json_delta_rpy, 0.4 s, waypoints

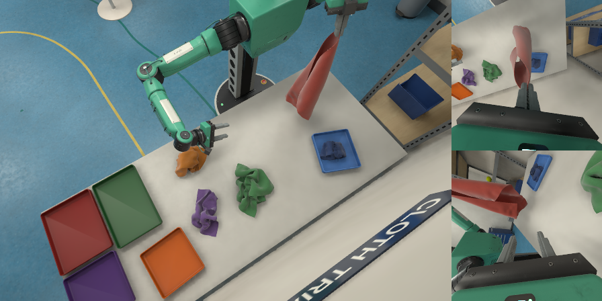R 439 -486 1021, 8 91 -40, 43 -40 -81, 45. L 485 -67 1398, 26 0 -97, 48 87 13, 2. Base. Camera 846 -718 2015, -31 17 -94, 52 85 -1

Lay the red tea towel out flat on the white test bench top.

{"right": {"position": {"x": 67.8, "y": 61.8, "z": -16.1}, "rotation": {"roll": -12.3, "pitch": -14.3, "yaw": 22.0}}, "left": {"position": {"x": 0.1, "y": 0.1, "z": -0.1}, "rotation": {"roll": 0.0, "pitch": 0.0, "yaw": -0.1}, "grip": 0.00}, "base": {"forward": 0.1, "left": 0.0, "turn_left": 0.0}}
